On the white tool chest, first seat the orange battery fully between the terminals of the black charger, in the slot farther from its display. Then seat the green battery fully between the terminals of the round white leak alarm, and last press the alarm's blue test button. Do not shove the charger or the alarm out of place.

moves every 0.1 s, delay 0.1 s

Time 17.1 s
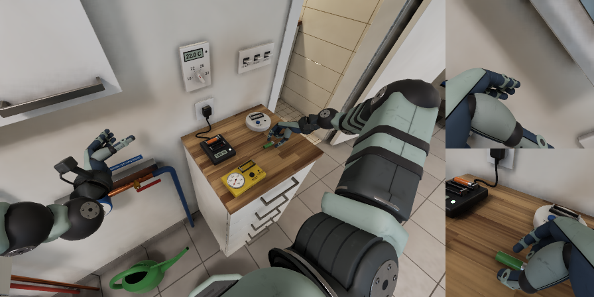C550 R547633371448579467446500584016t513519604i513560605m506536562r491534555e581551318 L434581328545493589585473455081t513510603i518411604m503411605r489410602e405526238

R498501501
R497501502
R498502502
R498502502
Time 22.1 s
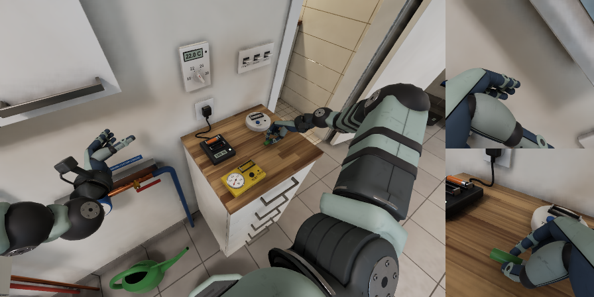C550 R545633375448579467446500584003t513528604i514550605m506537553r491536547e580553319 L434581328545493589585473455081t513510603i518411604m503411605r489410602e405526238

R493474533502504502500
R492481538502504502500
R491489541503504501500
R491493542503505501500
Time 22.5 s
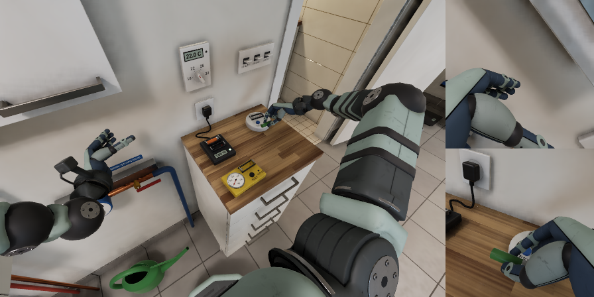C550 R542622389445578472450496587003t513528604i514550605m506537553r491536547e579556321 L434581328545493589585473455081t513510603i518411604m503411605r489410602e405526238

R492499536502505501500
R493503530503504501500
R494508524503503501500
R496512516
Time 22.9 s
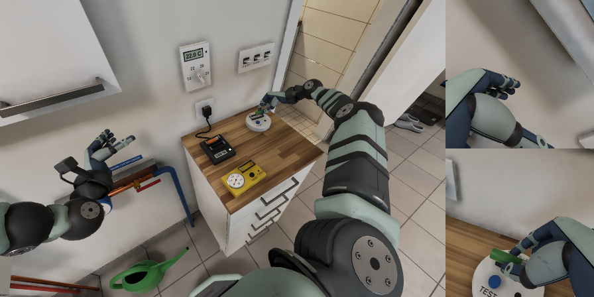C550 R538622407442579478456493589003t513528604i514550605m506537553r491536547e573571327 L434581328545493589585473455081t513510603i518411604m503411605r489410602e405526237

R498511508501502500500
Rt503511497m500501499r500501500
hold
hold
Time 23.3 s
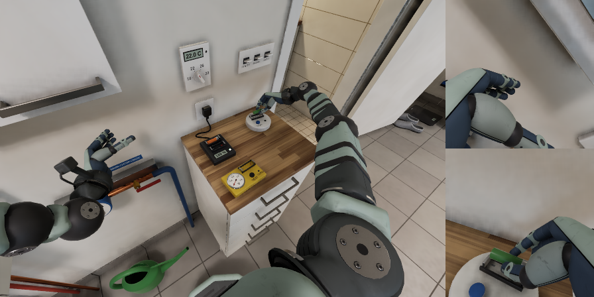C550 R538627412442579480458492590003t514528604i514550605m506538553r491536547e568580329 L434581328545493589585473455081t513510603i518411604m503411605r489410602e405526237

hold
R499499498
hold
R498500498500499500500
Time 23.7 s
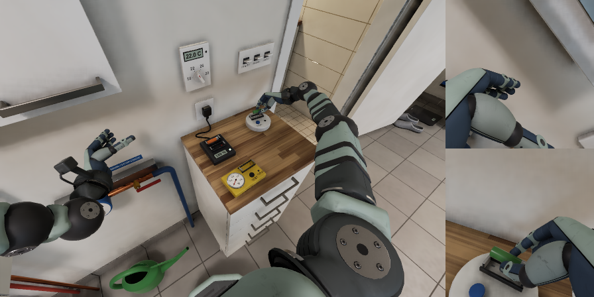C550 R538626412441579480458491590003t515528604i514550605m506538553r491537547e568581329 L434581328545493589585473455081t513510603i518411604m503411605r489410602e405526237

R498501497500498500500
R497502497500498500500
R498502497500498500500
R499503497
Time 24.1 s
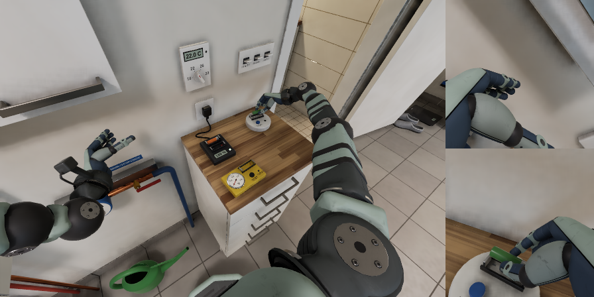C550 R537627412442578479456492589003t515528604i514550605m506538553r491537547e566583330 L434581328545493589585473455081t513510603i518411604m503411605r489410602e405526237

R499504497t500511496
R499504497
R499503497
R499502497
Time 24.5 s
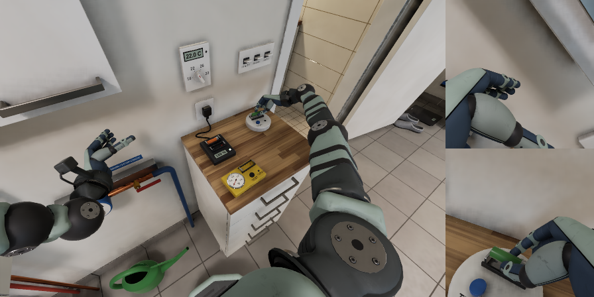C550 R537630412442578478455492589003t515528604i514550605m506538553r491537547e565585330 L434581328545493589585473455081t513510603i518411604m503411605r489410602e405526237

R499501498
hold
R499499497
hold
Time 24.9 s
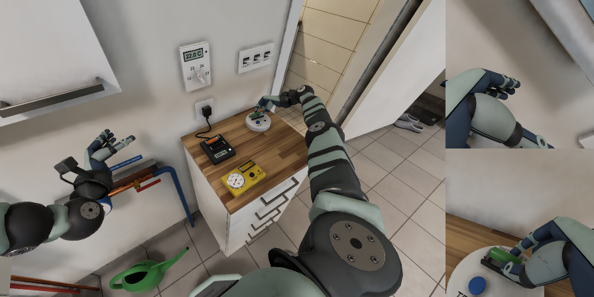C550 R537631412442578478455492589003t514528604i514550605m506538553r491537547e564586330 L434581328545493589585473455081t513510603i518411604m503411605r489410602e405526237

hold
hold
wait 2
R499498496
hold
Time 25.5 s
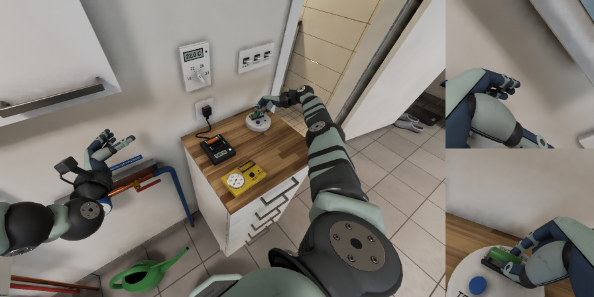C550 R537631412442578478455492589003t514528604i514550605m506538553r491537547e564586330 L434581328545493589585473455081t513510603i518411604m503411605r489410602e405526238

hold
Rt500511497i501489497
Rt500505499i500495499
Rt500499500i501500500
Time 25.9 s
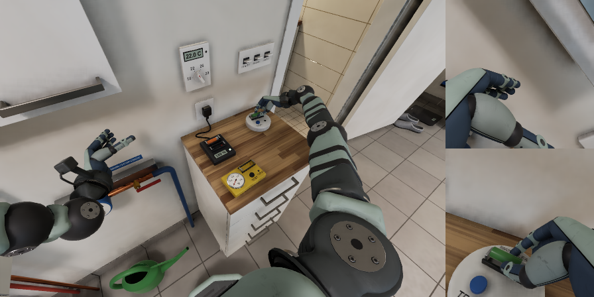C550 R537631412442578478455492589003t514528604i514550605m506538553r491537547e565586330 L434581328545493589585473455081t513510603i518411604m503411605r489410602e405526238

Ri501500500
Rt500499500i500500499
Rt500499500i499501500
hold
